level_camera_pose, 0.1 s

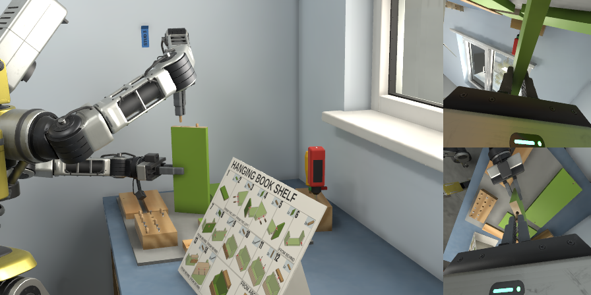R -129 294 1812, 0 100 0, 45 0 89, 6. L -133 472 1814, 95 -2 -31, 31 0 95, 18. Base. Camera 613, -1 22 98, 100 3 0
R468574703500600500545500589006 L467618704595498469531500595018 B500500500

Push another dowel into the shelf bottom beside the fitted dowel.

R468575703500600500545500589000 L467618704595499468532500595000
